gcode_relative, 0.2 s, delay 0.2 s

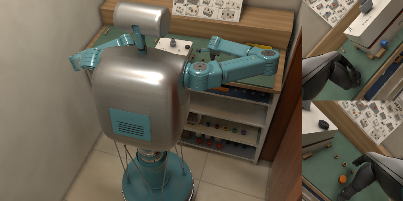R 494 -238 882, 0 0 -100, 100 0 0, 96, tips 15 -12 123, 21 102 125, 4 106 125. L 482 195 835, 1 1 -100, -98 17 -1, 16, tips 16 -25 124, 16 -69 125, 7 -43 74. Base. Camera -765 -413 1984, 60 29 -74, 32 -94 -10

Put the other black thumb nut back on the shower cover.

T2 G91 G1 X0.0 Y0.0 Z0.0 A0.0 B0.0 C0.0 S21.2
